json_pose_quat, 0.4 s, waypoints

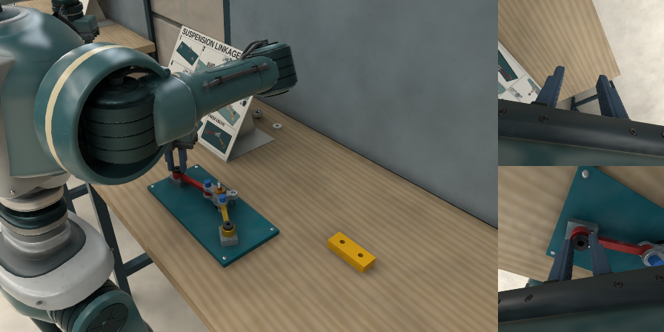R 351 25 67, 0 0 -100, 41 -91 0, 23. L 329 313 278, 0 0 -100, -57 82 0, 46. Base. Camera -222 -638 687, 65 49 -59, 60 -80 -1
{"right": {"position": [0.351, 0.025, 0.067], "rotation": [0.000, 0.977, 0.212, -0.001], "gripper": 0.023}, "left": {"position": [0.329, 0.313, 0.278], "rotation": [0.000, -0.297, 0.955, 0.000], "gripper": 0.046}, "base": [0.000, 0.000, 0.000]}

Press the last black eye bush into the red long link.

{"right": {"position": [0.352, 0.025, 0.056], "rotation": [0.000, 0.977, 0.212, -0.002], "gripper": 0.000}}
